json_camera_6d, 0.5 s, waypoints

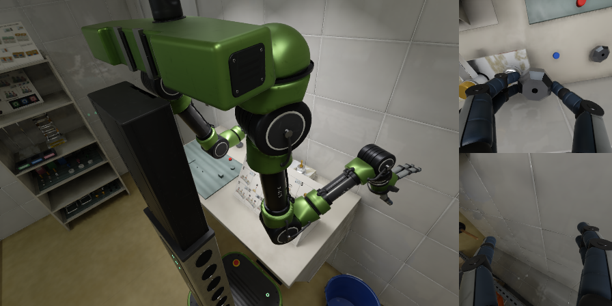R 611 116 782, 88 16 45, 33 -88 -34, 126, tips 0 -75 146, 12 74 147, -12 74 147. L 184 -91 1320, 12 77 62, -43 -53 73, 47, tips 0 32 145, 12 -32 146, -12 -32 147. Base. Camera 939, -12 -78 -61
{"right": {"position": [0.611, 0.116, 0.782], "rotation": [-0.344, -0.444, 0.827, 0.329, -0.882, -0.337], "gripper": 0.126, "thumb": [0.000, -0.075, 0.146], "index": [0.012, 0.074, 0.147], "middle": [-0.012, 0.074, 0.147]}, "left": {"position": [0.184, -0.091, 1.320], "rotation": [-0.895, 0.353, -0.273, -0.431, -0.526, 0.734], "gripper": 0.047, "thumb": [0.000, 0.032, 0.145], "index": [0.012, -0.032, 0.146], "middle": [-0.012, -0.032, 0.147]}, "base": [0.000, 0.000, 0.000]}

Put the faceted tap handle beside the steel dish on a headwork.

{"right": {"position": [0.611, 0.116, 0.782], "rotation": [-0.344, -0.444, 0.827, 0.329, -0.882, -0.337], "gripper": 0.126, "thumb": [0.000, -0.075, 0.146], "index": [0.012, 0.074, 0.147], "middle": [-0.012, 0.074, 0.147]}, "left": {"position": [0.246, -0.063, 1.286], "rotation": [-0.938, 0.289, -0.190, -0.327, -0.559, 0.762], "gripper": 0.032, "thumb": [0.000, 0.022, 0.142], "index": [0.012, -0.023, 0.145], "middle": [-0.012, -0.024, 0.144]}, "base": [0.000, 0.000, 0.000]}
